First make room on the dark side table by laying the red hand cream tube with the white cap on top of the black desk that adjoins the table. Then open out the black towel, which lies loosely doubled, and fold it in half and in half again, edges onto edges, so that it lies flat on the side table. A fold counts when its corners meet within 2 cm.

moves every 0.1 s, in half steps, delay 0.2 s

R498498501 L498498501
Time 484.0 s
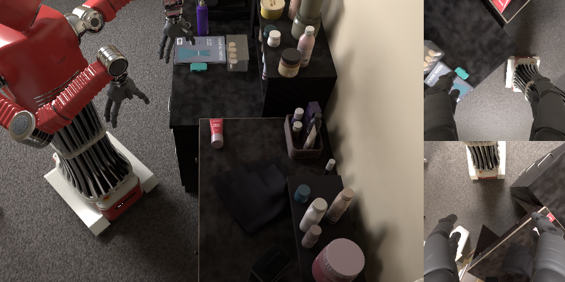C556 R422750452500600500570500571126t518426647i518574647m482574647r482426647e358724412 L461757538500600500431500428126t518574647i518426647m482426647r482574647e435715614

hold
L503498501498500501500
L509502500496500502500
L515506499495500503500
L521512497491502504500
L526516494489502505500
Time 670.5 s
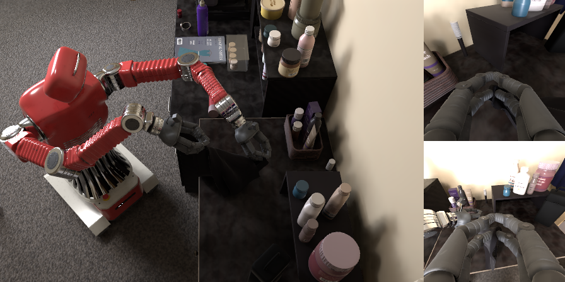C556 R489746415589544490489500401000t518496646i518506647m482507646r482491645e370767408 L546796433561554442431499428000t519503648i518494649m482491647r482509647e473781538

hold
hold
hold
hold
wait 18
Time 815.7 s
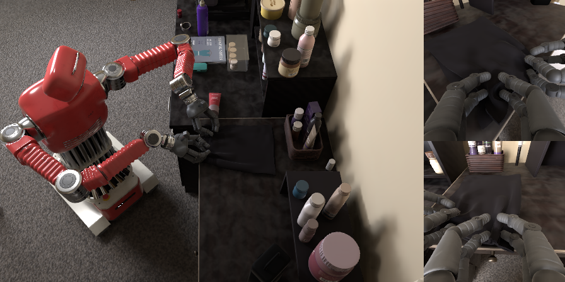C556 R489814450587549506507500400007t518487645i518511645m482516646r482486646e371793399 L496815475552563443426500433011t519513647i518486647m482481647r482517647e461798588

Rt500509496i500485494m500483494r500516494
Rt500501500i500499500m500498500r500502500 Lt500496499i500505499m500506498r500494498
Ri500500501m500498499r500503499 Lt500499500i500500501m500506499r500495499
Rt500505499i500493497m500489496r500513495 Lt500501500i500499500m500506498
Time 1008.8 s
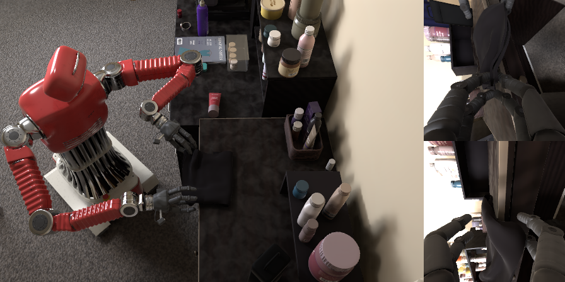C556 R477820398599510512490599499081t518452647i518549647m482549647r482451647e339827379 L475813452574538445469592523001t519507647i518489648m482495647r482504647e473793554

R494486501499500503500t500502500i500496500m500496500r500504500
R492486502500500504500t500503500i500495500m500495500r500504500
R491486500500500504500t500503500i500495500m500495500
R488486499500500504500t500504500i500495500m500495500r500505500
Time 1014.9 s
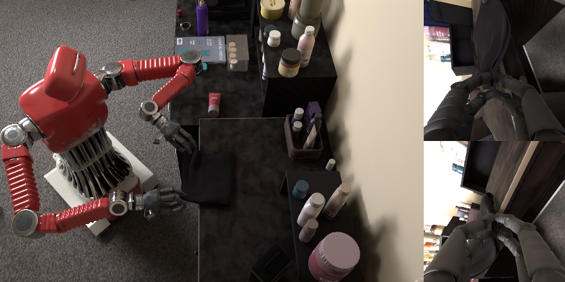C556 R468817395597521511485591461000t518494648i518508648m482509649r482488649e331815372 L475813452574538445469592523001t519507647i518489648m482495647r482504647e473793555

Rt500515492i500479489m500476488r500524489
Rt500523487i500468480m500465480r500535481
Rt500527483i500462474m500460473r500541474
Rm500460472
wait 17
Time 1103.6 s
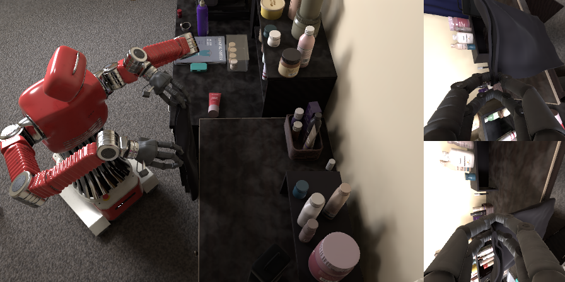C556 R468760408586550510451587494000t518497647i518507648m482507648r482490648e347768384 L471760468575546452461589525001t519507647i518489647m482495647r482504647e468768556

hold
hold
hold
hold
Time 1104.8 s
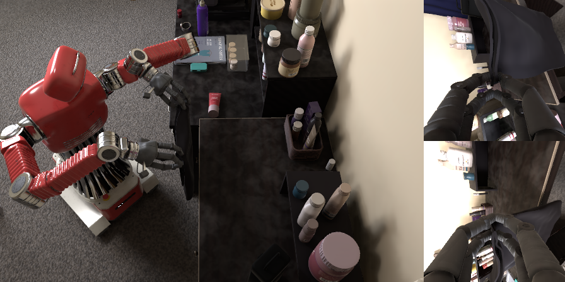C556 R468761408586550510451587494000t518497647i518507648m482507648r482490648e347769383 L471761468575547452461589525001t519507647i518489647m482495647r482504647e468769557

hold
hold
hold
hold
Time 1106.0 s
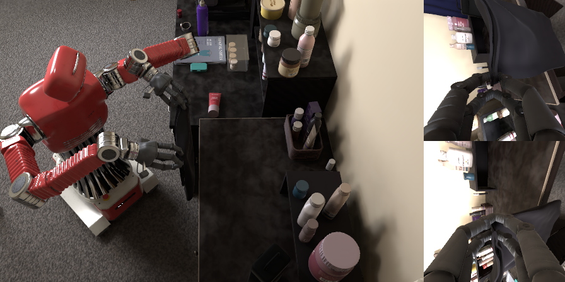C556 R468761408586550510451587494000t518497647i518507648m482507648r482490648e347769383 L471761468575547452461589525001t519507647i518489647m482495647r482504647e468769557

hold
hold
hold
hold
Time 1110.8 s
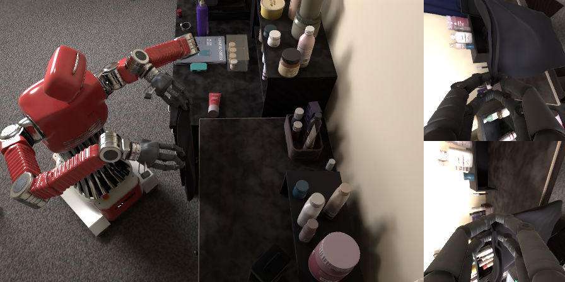C556 R470762408587549510451587494000t518497647i518507648m482507648r482490648e347770383 L473762468575547452461588525001t519507647i518489647m482495647r482504647e468770558

R523510507500502496500 L523512502502500504500
R526510503501502493500 L528512502502500504500
R528512502501502493500 L532514502504500503500
R530512503501502493500 L534514502504500503500
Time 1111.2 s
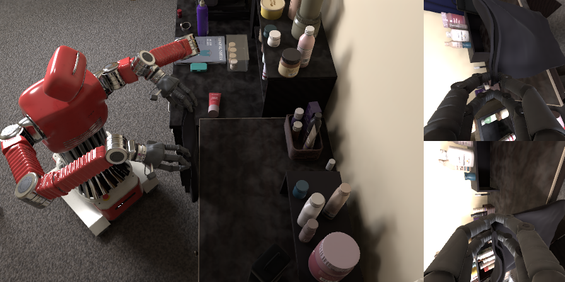C556 R475765408588546510454589495000t518497647i518507648m482507648r482490648e350772384 L478765468573549453458587526001t519507647i518489647m482495647r482504647e468773560

R530510503501504493500 L535514503502500504500
R532508502500504491500 L535512503502502504500
R533508504500502491500 L537510504502502504500
R532508502500502491500 L537510503502502504500
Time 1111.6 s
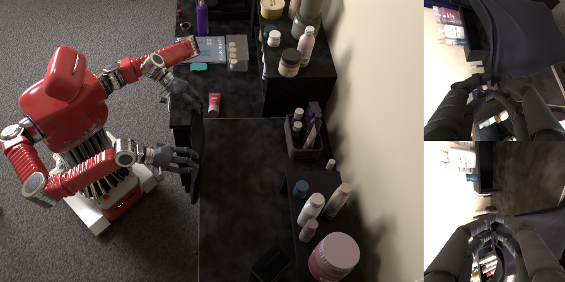C556 R482768409591541508459591497000t518497647i518507648m482507648r482490648e354775386 L486769468572552454456585528001t519507647i518489647m482495647r482504647e469776562

R532510502500504491500 L538510502503502505500
R532508502500504491500 L539510504
R533506504502502490500 L538510502504502503500
R532504502502502490500 L538508502504504503500
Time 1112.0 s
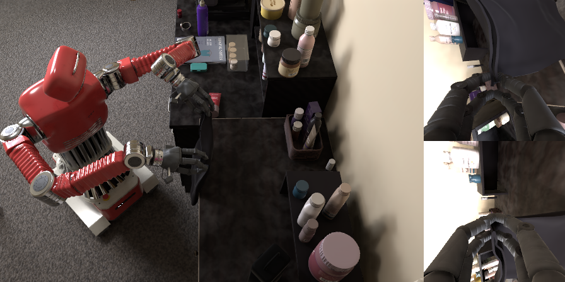C556 R489771409593535506465594498000t518497647i518507648m482507648r482490648e358778389 L494772469569556454453583530001t519507647i518489647m482495647r482504647e469779565

R532502502500502491500 L538504502502504504500
R533498504500502491500 L540502505502502504500
R534498506500502491500 L542500504502502504500
R532498502500502491500 L540498501501504502500
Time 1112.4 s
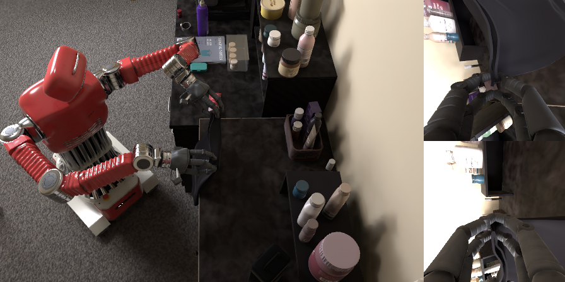C556 R497772409596529505471596499000t518497647i518507648m482507648r482490648e363780393 L503774469567558454452581533001t519507647i518489647m482495647r482504647e469781566

R532498502500502491500 L540496501501504502500
R529496502500502491500 L538496502501502502500e499496498
R528496502500502491500 L537498503501502502500
R521494503499502494500 L532494502500504500500
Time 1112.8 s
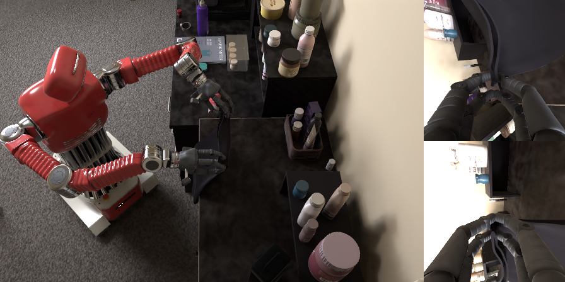C556 R505772410597523504477597499000t518497647i518507648m482506648r482490648e369782398 L513775469564561453451580536001t519507647i518489647m482495647r482504647e469782566

R520494504500502496500 L531492501
R516488501 L525488501500502500500
R512484503501502497500 L521484503
R511482504 L519484502499502498500
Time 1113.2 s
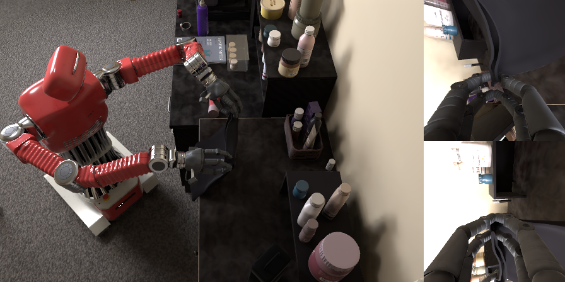C556 R510772410598519503481598500000t518497647i518507648m482506648r482490648e373783404 L520774469563561452451579537001t519507647i518489647m482495647r482504647e469782565

R510484502499502498500 L516484501
R507488501499502498500 L512488501500502500500
R503490501 L509490500500502500500
R500492500 L505492502
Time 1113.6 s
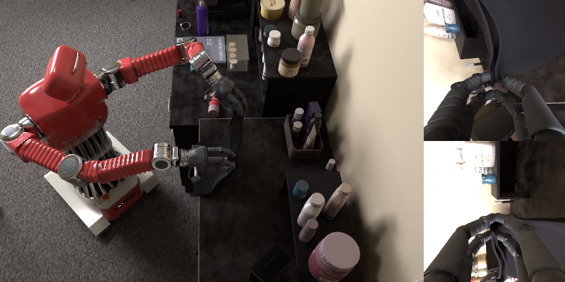C556 R513769410598518502482598500000t518497647i518507648m482506648r482490648e376781409 L525772469562561451452579538001t519507647i518489647m482495647r482504647e470781564

hold
R499496503
hold
hold
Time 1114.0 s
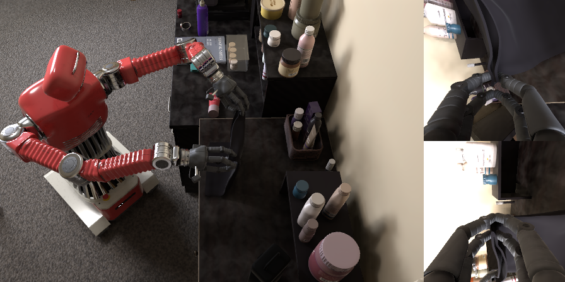C556 R513768410598518502482598500000t518497647i518507648m482506648r482490648e376781410 L526771469562561451452579538001t519507647i518489647m482495647r482504647e470781563

hold
hold
hold
hold
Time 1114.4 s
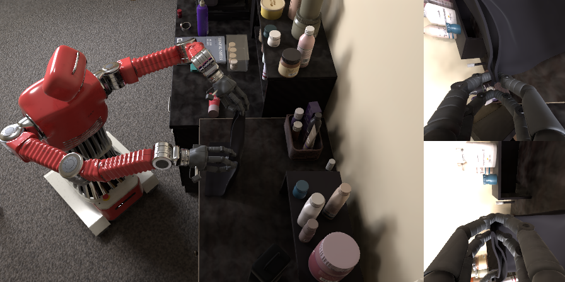C556 R513768410598518502482598500000t518497647i518507648m482506648r482490648e376781410 L526771469562561451452579538001t519507647i518489647m482495647r482504647e470781563

hold
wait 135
R500500500 L498500501
R501504502 L501502502
R501508502 L503506501499500498500
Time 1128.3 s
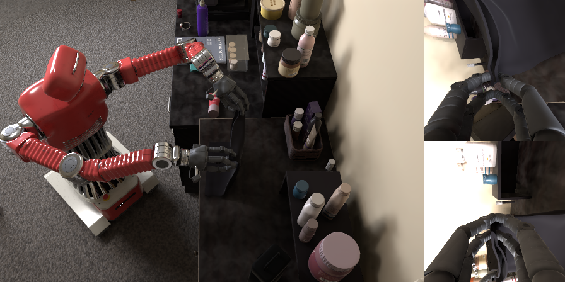C556 R513768410598518502482598500000t518497647i518507648m482506648r482490648e376781410 L526771469562561451452579538001t519507647i518489647m482495647r482504647e470781563

R501510502 L502508499
R502510499 L502508499498500496500
R502512499 L503510501496500497500
R503514501 L503512501496498497500
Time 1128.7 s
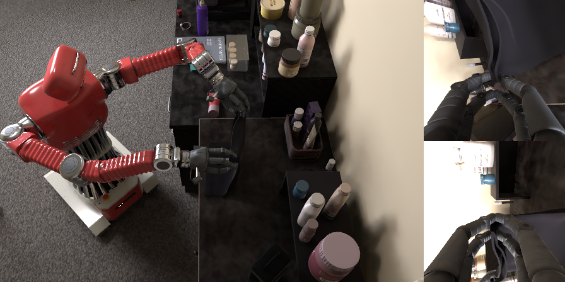C556 R514771410598518502482598500000t518497647i518507648m482506648r482490648e377782410 L527773469563560450453580538001t519507647i518489647m482495647r482504647e470782564

R502518499 L502512499496498495500
R504520498501500502500 L500514500497500495500
R504520498 L500516500497500495500
R503522501 L500520500496498495500
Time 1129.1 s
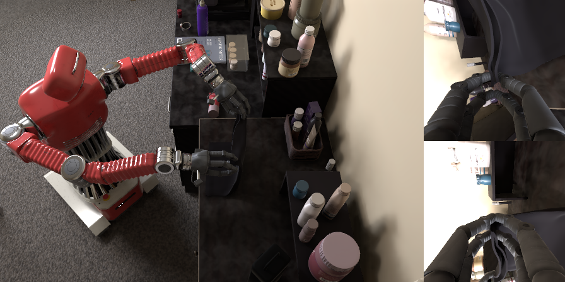C556 R515775410598518502482598500000t518497647i518507648m482506648r482490648e377784410 L527777468565557449455582535001t519507647i518489647m482495647r482504647e470784566

R501526497 L499522498495498494500
R501526497499500503500 L500522500495498494500
R502524499 L498524501495500494500
R502524499 L498522501494500492500
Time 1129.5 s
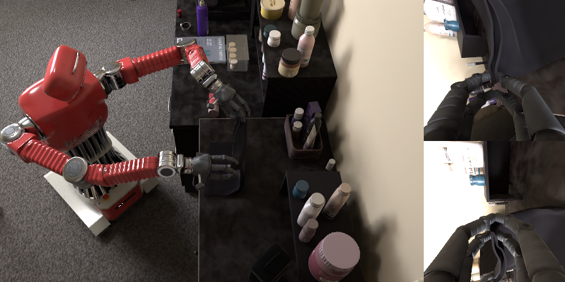C556 R516782409598519502481598500000t518497647i518507648m482506648r482490648e377787410 L528781468568552449459585532001t519507647i518489647m482495647r482504647e469787569

R501526497 L498522501494498492500
R500522496501500502500 L495520498495498494500
R498520496 L492520497495500494500
R492518497499500503500 L486520498494500492500
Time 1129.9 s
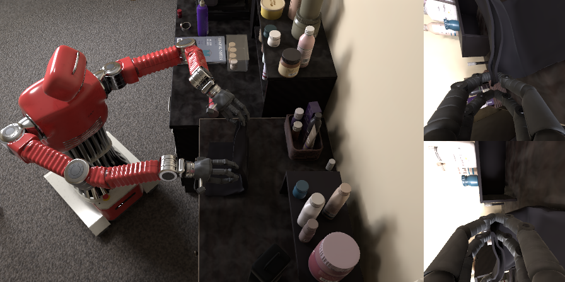C556 R516788409598520502480598500000t518497647i518507648m482506648r482490648e378790410 L528787468571546447463589528001t519507647i518489647m482495647r482504647e468791572

R485520496500498504500 L479520499494498492500
R481514498500498504500 L475516499494498492500
R480510496500498504500 L472514498495498494500
R479504497500498504500 L471510498496498495500
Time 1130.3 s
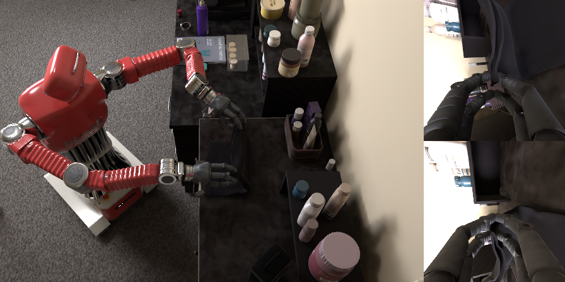C556 R514793408597523503477597500000t518497647i518507648m482506648r482490648e376793407 L525792467574540446468592523001t519507647i518489647m482495647r482504647e467793575

R476502496500500504500 L471506498497498495500
R475498499500500504500 L471502498498498496500
R475498499501500506500 L471502500497498499500
R475502499499500507500 L472504498496498497500
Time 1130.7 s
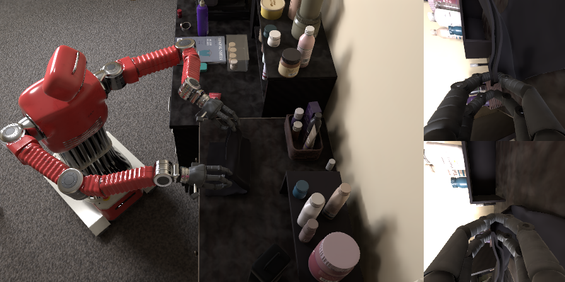C556 R510795407597526503474597499000t518497647i518507648m482506648r482490648e373793402 L518794466577535446472594520001t519507647i518489647m482495647r482504647e466795577

R476504500 L475506499
R479510499 L478512500499498498500
R482516500501500502500 L479516501499498498500
R486516502 L481516502499498498500
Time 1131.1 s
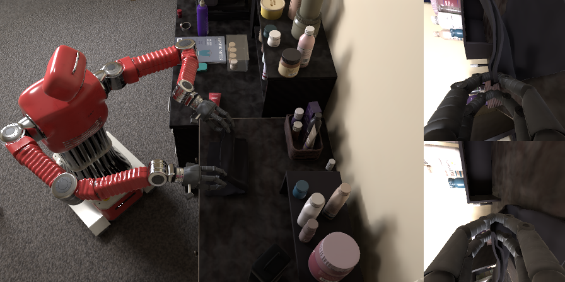C556 R505796406596529503471596499000t518497647i518507648m482506648r482490648e369793396 L513796466578533447473594518001t519507647i518489648m482495647r482504647e466796577

R487514500499500503500 L483514501
R488514497e490502487 L487514500
R489512501 L488514499e500498500
R489510501501500502500 L489512501
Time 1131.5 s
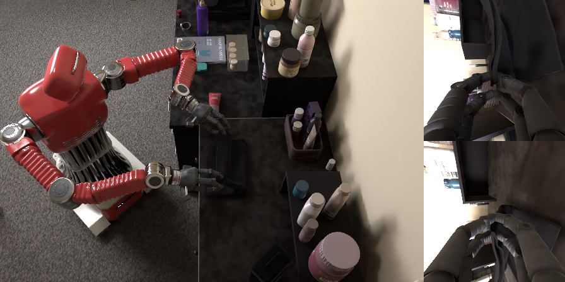C556 R502800406595531503469595499000t518497647i518507648m482507648r482490648e366795393 L509800466579532447473595518001t519507647i518489648m482495647r482504647e466797577

R490508502 L489506501
R492510502 L494510501
R494510501 L495508498
R495504503 L493504499
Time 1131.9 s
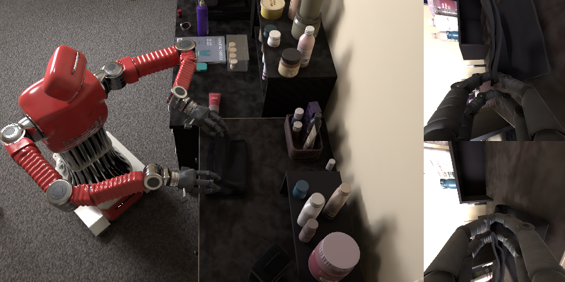C556 R500803406595532503468595499000t518497647i518507648m482507648r482490648e364796391 L507803466579532447473595518001t519507647i518489648m482495647r482504647e466797578

R496502502 L494502501
L496502502
hold
hold
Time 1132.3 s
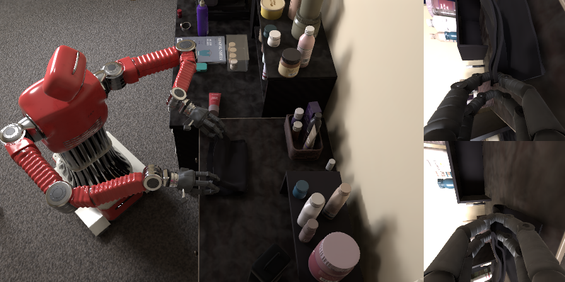C556 R499805406595532503468595499000t518497647i518507648m482507648r482490648e363798390 L506805465579532447473595518001t519507647i518489648m482495647r482504647e466797577

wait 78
R496500502499500503500 L498498501500498500500
R496502500 L496502500501498502500
R492504497499500503500 L491506500501496502500
R492506497500500504500 L489506501504496503500
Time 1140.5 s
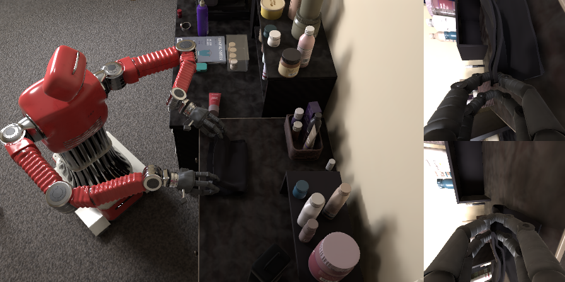C556 R499806406595533503467595499000t518497647i518507648m482507648r482490648e363798390 L506805465579532448473595518001t519507647i518489648m482495647r482504647e466798577

R492508497501500506500 L488508499504494505500
R490508498501500506500 L488508499503494505500
R489508496501500506500 L488510497503494505500
R489508496498500505500 L488508499503494505500
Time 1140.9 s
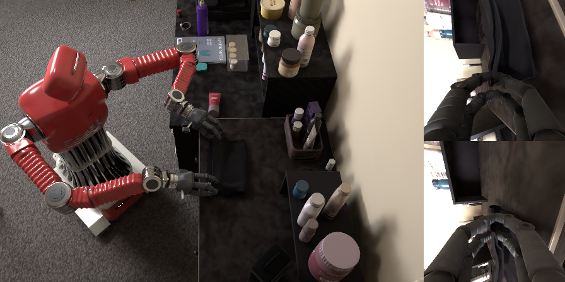C556 R498808405593536503464593499000t518497647i518507648m482507648r482490648e362797390 L504808465580535451470594519001t519507647i518489648m482495647r482504647e468798575

R489506496499500507500 L488508497503492507500
R489508496501500506500 L488506497504492509500
R491506495501500506500 L490506498505494506500
R492506497499500507500 L491506500505494506500
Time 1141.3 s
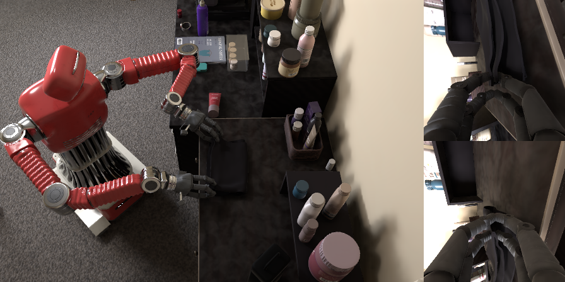C556 R495810404592540503460592499000t518497647i518507648m482507648r482490648e361797388 L502811465580540456465592519001t519507647i518489648m482495647r482504647e469798570

R495502498498500505500 L493504499503494505500
R495500498500500504500 L493500499500496504500
hold
hold
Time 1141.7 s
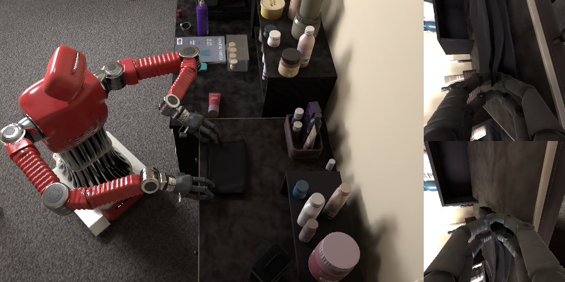C556 R494812403590544503456590498000t518497647i518507648m482507648r482490648e361797388 L500813464580545461459589520001t519507647i518489647m482495647r482504647e470798566

hold
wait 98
R498498501 L498498501
R496500502 L496498500
L494498501
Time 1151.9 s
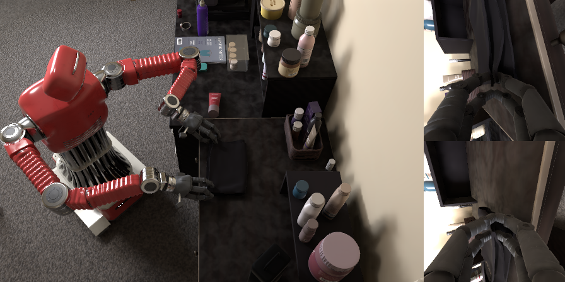C556 R494813403589545503455589499000t518497647i518507648m482507648r482490648e361796388 L500813464580546461458589520001t519507647i518489647m482495647r482504647e471798566

Rt500525484m500461473 L494498501i500538476m500534477r500466476
Rt500518489i500471482m500470481r500531482 L496496502t500480489i500530483m500526484r500474484
R501492502t500508495i500485492m500484492r500518492 L500494500t500491495i500517493m500511494r500489494
R502490504t500496499i500500498m500500498r500503498 L502490499t500503499i500502499m500496500r500504500
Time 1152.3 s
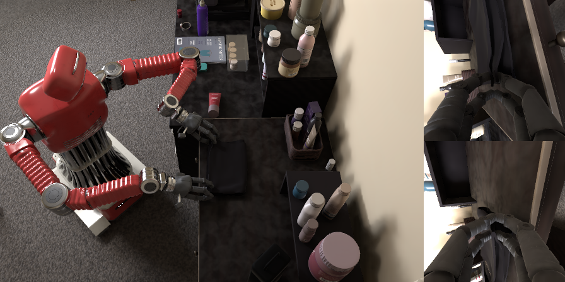C556 R493813403589545503455589499000t518497647i518507648m482507648r482490648e361797388 L499813464580546461458589520001t519507647i518489647m482495647r482504647e471798566

R502490504t500499500i500499499m500497498r500505498 L501490502t500500499i500504499m500498500r500502500
R503490501t500496500i500502499m500500497r500503498 L501490502t499502499i500501499m500496500r500505500
R502490499t500498500i500501500m500498497r500504498 L502490499t499500499i500502498m500498500r500502500
R503490501t500495500i500504500m500501497r500500498 L502490499t499503499i500499498m500495500r500505500
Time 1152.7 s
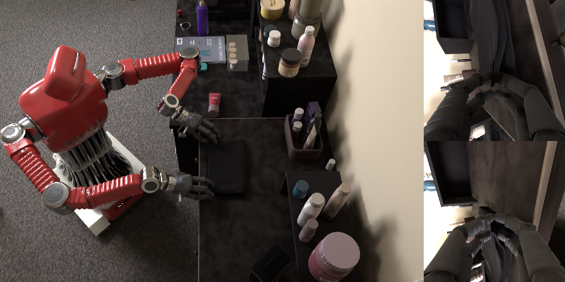C556 R494812403589545503455589499000t518494647i518507647m482510648r482490648e361796388 L499812464580546461458589520005t519510647i518489648m482492647r482507647e471797565

R503490501t500499500i500501500m500497498r500502498 L502490499t500501499i500501498m500498500r500502500
R503488501t500496500i500504500m500500498r500498498 L502490499t500504500i500497499m500495500r500505500
R500490500t500494500i500506500m500504499r500494499 L502492499t500507500i500493500m500493500r500507500
R494492501t500491500i500509500m500509499r500489499 L495494503t500509500i500489500m500490500r500510500
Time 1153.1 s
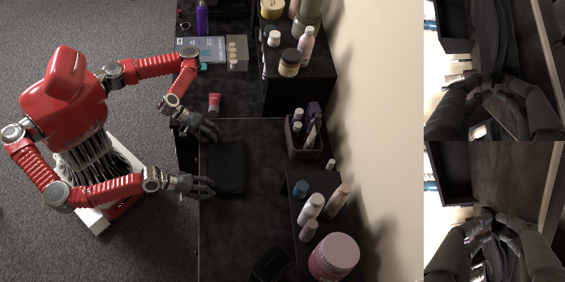C556 R495810403589545503455589499003t518490647i518510647m482512646r482490646e362795389 L500810464580546461458589520008t518513646i518489646m482489647r482511647e471797565

R487496502t500489500i500511500m500513499r500486500 L486494504t500509500i500489501m500489500r500511500
R484496499t500491500i500510500m500510501r500489501 L484494503
R482498500 L484498503
R482498500r500498502 L484498503
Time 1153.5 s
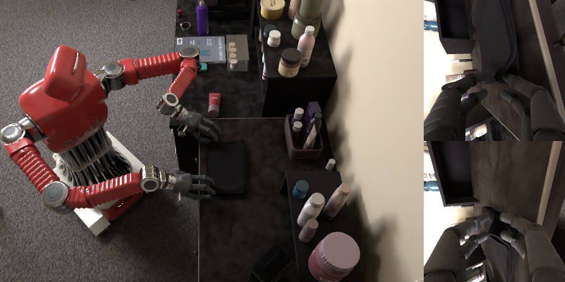C556 R493810403589545503455589499023t518480647i518519647m482521645r482479645e361795389 L499810464580546461458589520028t518522646i518478646m482479647r482521647e471797565

R483496501r500500501 L484496503
R482496500 L484496503
R483496501 L484498503
R485496501 L484498503
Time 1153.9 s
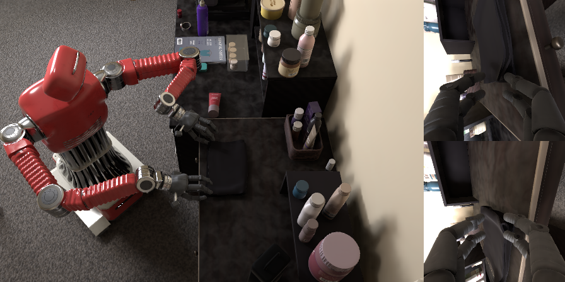C556 R490810403589545503455589499032t518476647i518524647m482525646r482475647e358795386 L495810464580546461458589520032t518524646i518476647m482476647r482524647e471796565

R484496499 L485498505
R485498501 L485498505
R485496501t500499500i500501500m500501501r500499500 L484496503t500502500i500498500m500498500r500502500
R482492500t500496500i500504500m500503501r500497500 L484492503t500504500i500496500m500497500r500503500e501490493
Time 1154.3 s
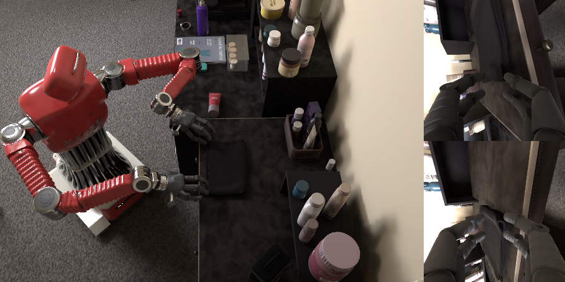C556 R486810403589545503455589499032t518476647i518524647m482525646r482475647e355795383 L492810465580546461458589520032t518524646i518476647m482476647r482524647e471796564

R479488499501500497500t500499500i500501500m500501500r500499500e482494486 L481490502499500498500t500502500i500498500m500499500r500501500
R479488499t500496500i500504500m500503500r500496500 L479488503t500504500i500496500m500496500r500504500
R480484500498500496500t500499500i500501500m500501500r500499500 L479486503499500498500t500501500i500498500m500498500r500502500
R480490500t500496500i500504500m500504500r500496500 L481488502t500504500i500495500m500495500r500505500
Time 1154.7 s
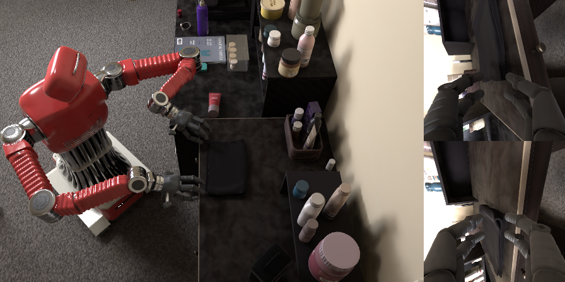C556 R483809402590544503456590499037t518474647i518526647m482526647r482474647e352795381 L488809465580545461459589519038t518527646i518473647m482474647r482526647e471795563

R479490499501500497500t500499500i500501500m500501500r500499500 L480490500499500498500t500501500i500499500m500499500r500501500
R479486499t500496500i500504500m500504500r500496500 L479490501498500496500t500504500i500496500m500496500r500504500
R479488499t500494500i500506500m500506500r500494500 L481490502t500506500i500494500m500493500r500507500
R487492502t500492500i500508500m500509500r500492500 L487492502t500507500i500492500m500492500r500508500
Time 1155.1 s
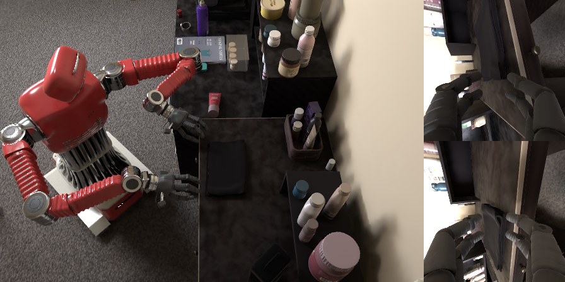C556 R478807402591542503458591499042t518471647i518529647m482529647r482471647e348795378 L484807466581544461460590519044t518530647i518470647m482470647r482530647e472794562

Rm500507500 Li500494500
Lm500497500
hold
R498494501i500502500r500498500 L499494503t500502500i500499500m500499500r500501500
